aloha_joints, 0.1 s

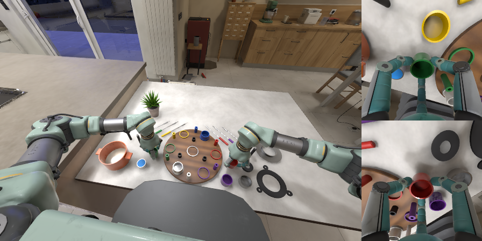R joints 67 44 -90 112 -142 98 31, 427 -204 53, 0 0 -100, -99 -15 0, 44, tips 0 -31 146, 26 15 146, -26 15 145. L joints 65 46 -88 113 -143 99 6, 421 215 52, 1 0 -100, 84 -54 0, 44, tips 0 30 146, 25 -14 145, -26 -16 146. Torso joints 431. Base. Camera 104 13 666, 68 11 -73, 16 -99 0
[1.132, 0.803, -1.536, 1.976, -2.498, 1.720, 0.099, 0.31, 0.000, 0.030, 0.146, 0.025, -0.014, 0.145, -0.026, -0.016, 0.146, 1.161, 0.772, -1.565, 1.952, -2.478, 1.709, 0.537, 0.31, 0.000, -0.031, 0.146, 0.026, 0.015, 0.146, -0.026, 0.015, 0.145, 0.431, 0.000, 0.000, 0.000]

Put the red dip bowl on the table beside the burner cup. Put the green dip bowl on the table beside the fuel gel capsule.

[1.094, 0.801, -1.544, 1.948, -2.517, 1.682, 0.100, 0.22, 0.000, 0.031, 0.146, 0.024, -0.014, 0.145, -0.025, -0.016, 0.146, 1.112, 0.781, -1.562, 1.930, -2.502, 1.673, 0.572, 0.22, 0.000, -0.032, 0.146, 0.025, 0.015, 0.146, -0.025, 0.015, 0.145, 0.431, 0.000, 0.000, 0.000]
